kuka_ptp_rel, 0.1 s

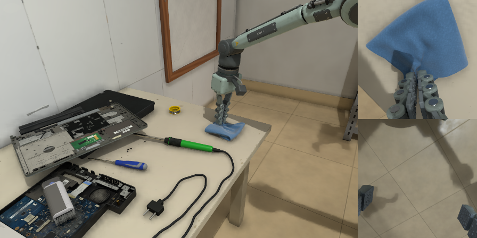R joints 100 5 -85 75 -82 98 -108, 548 90 189, 0 0 -100, 0 100 0, 116. L joints -63 127 11 51 141 -58 -1, 563 663 22, 6 8 -100, -42 90 5, 3. Torso joints 18. Camera -154 906 465, 85 -12 -50, -17 -98 -5

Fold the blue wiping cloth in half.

L: GRIP(13.3)
